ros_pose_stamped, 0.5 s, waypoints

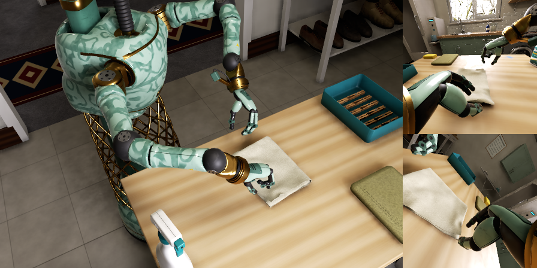R 534 -300 846, 18 0 -98, 81 57 15, 14, tips 13 20 104, 13 59 105, 5 36 62. L 429 -123 860, -18 -62 -76, -96 29 -1, 29, tips 13 -18 105, 20 -60 105, 5 -60 106. Camera 591 -831 1626, -25 63 -73, 95 31 -6
right_pose: {position: {x: 0.5338, y: -0.3005, z: 0.8455}, orientation: {x: 0.464, y: 0.881, z: 0.042, w: 0.078}}
right_gripper: {position: 0.0143}
right_thumb: {thumb_x: 0.0126, thumb_y: 0.0205, thumb_z: 0.1041}
right_index: {index_x: 0.0131, index_y: 0.0587, index_z: 0.1053}
right_middle: {middle_x: 0.0052, middle_y: 0.0362, middle_z: 0.0618}
left_pose: {position: {x: 0.4291, y: -0.1229, z: 0.8595}, orientation: {x: 0.560, y: -0.753, z: 0.209, w: 0.274}}
left_gripper: {position: 0.0294}
left_thumb: {thumb_x: 0.0125, thumb_y: -0.0183, thumb_z: 0.1046}
left_index: {index_x: 0.0199, index_y: -0.0603, index_z: 0.1051}
left_middle: {middle_x: 0.0054, middle_y: -0.0602, middle_z: 0.1056}

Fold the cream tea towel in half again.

right_pose: {position: {x: 0.5338, y: -0.3006, z: 0.8455}, orientation: {x: 0.464, y: 0.881, z: 0.042, w: 0.078}}
right_gripper: {position: 0.0148}
right_thumb: {thumb_x: 0.0127, thumb_y: 0.0201, thumb_z: 0.1041}
right_index: {index_x: 0.0130, index_y: 0.0589, index_z: 0.1053}
right_middle: {middle_x: 0.0051, middle_y: 0.0362, middle_z: 0.0619}
left_pose: {position: {x: 0.4261, y: -0.0985, z: 0.8549}, orientation: {x: 0.405, y: -0.848, z: 0.174, w: 0.294}}
left_gripper: {position: 0.0316}
left_thumb: {thumb_x: 0.0125, thumb_y: -0.0159, thumb_z: 0.1045}
left_index: {index_x: 0.0199, index_y: -0.0613, index_z: 0.1051}
left_middle: {middle_x: 0.0054, middle_y: -0.0612, middle_z: 0.1056}
